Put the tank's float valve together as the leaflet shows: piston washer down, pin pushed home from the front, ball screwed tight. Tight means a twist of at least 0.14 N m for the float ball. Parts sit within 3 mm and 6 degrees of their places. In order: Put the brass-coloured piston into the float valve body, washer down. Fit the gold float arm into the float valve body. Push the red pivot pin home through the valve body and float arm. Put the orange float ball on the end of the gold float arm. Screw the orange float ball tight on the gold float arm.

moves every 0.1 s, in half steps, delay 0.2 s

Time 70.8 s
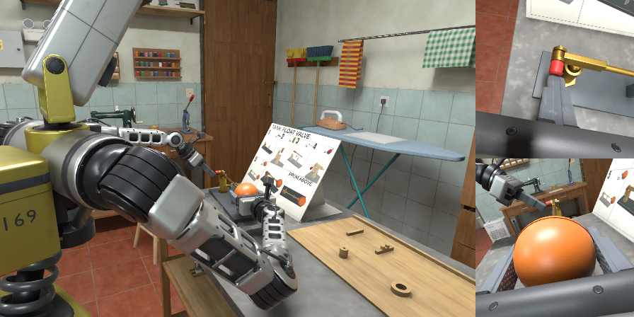C515 R506596500465500594592521534079e516591377 L478598551565572525536500407000e380549502

R500500500465498597500
R500500500465500597500
R500500500465500597500
R500500500466500596500
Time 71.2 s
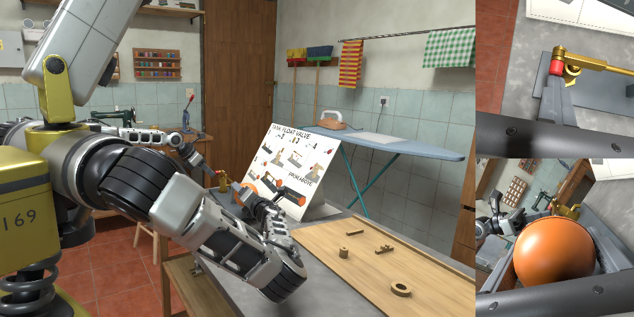C515 R506596500465500594553582520079e520586377 L478598550565572525536500407000e380549502

R500498500467500596500
R500498500468500590500
R500498500481500557500
R500498500493500522500
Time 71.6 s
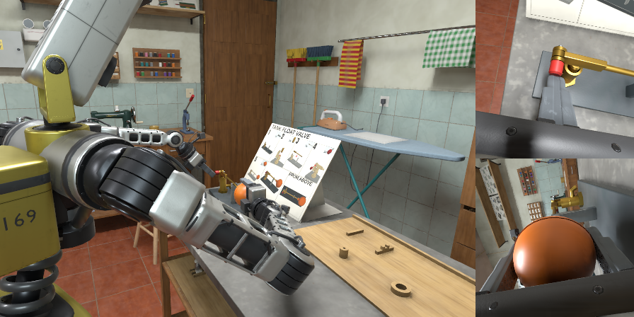C515 R506596500465500594486599494079e523582377 L478598551565572525536500407000e380549502

hold
R500498500502500501500
hold
hold
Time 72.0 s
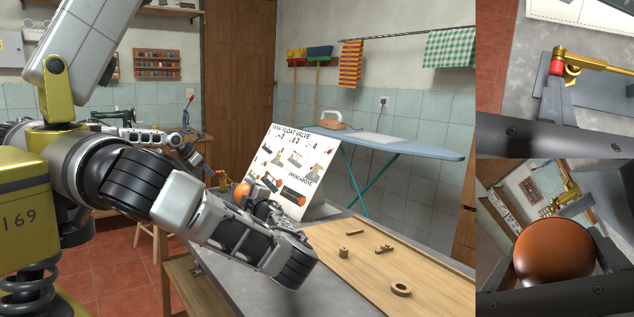C515 R506596500465501594470595488079e524582378 L478598550565572525536500407000e380549502

hold
hold
hold
R500496500
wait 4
